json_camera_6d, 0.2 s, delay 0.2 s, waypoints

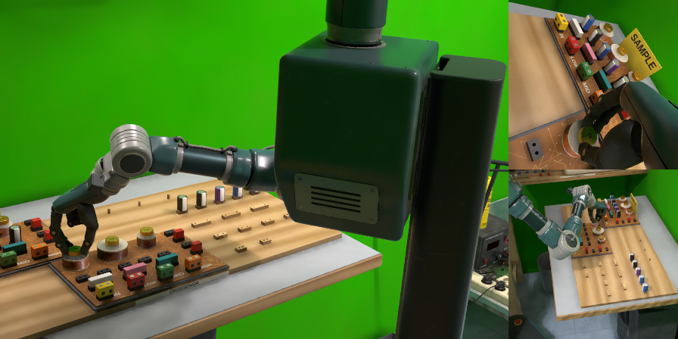R -328 141 1391, -5 93 35, -97 -13 21, 18, tips 15 29 124, 24 62 125, 6 62 125, -10 41 57, -21 41 52. Base. Camera 705, 4 -93 -36
{"arm": {"position": [-0.328, 0.141, 1.391], "rotation": [-0.241, 0.332, -0.912, -0.969, -0.129, 0.209], "gripper": 0.018, "thumb": [0.015, 0.029, 0.124], "index": [0.024, 0.062, 0.125], "middle": [0.006, 0.062, 0.125], "ring": [-0.010, 0.041, 0.057], "little": [-0.021, 0.041, 0.052]}, "base": [0.000, 0.000, 0.000]}

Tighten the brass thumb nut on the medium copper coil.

{"arm": {"position": [-0.328, 0.141, 1.390], "rotation": [-0.678, 0.242, -0.694, -0.734, -0.275, 0.621], "gripper": 0.003, "thumb": [0.017, 0.045, 0.119], "index": [0.023, 0.054, 0.123], "middle": [0.005, 0.054, 0.122], "ring": [-0.011, 0.042, 0.056], "little": [-0.021, 0.042, 0.051]}, "base": [-0.001, 0.000, 0.000]}
